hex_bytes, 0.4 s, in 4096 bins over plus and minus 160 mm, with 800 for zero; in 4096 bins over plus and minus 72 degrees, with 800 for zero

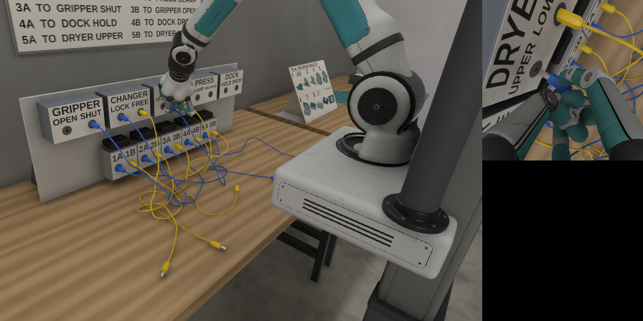R -193 360 1066, -22 84 50, 32 55 -78, 29, tips 0 28 99, 9 -7 145, 16 22 108, -10 7 146, 15 4 119. Base. Camera 593, 4 45 89, 100 -9 0

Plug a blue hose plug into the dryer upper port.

7DF7EE8177B88197D0D69800800800800800800800800800800800800800800800800800800
